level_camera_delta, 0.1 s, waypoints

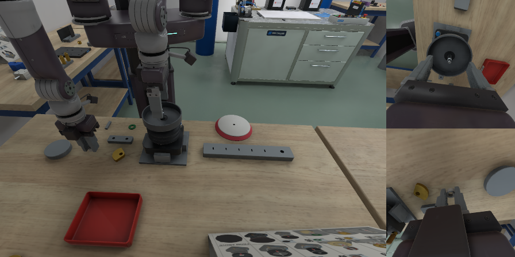R -336 457 395, 0 100 1, -100 0 5, 21. L -90 304 430, 1 100 0, -5 0 -100, 82. Base. Camera 499, 1 68 73, 100 -2 0

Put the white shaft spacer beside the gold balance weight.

R500512500499500500480 L499507500500500500500 B500500500
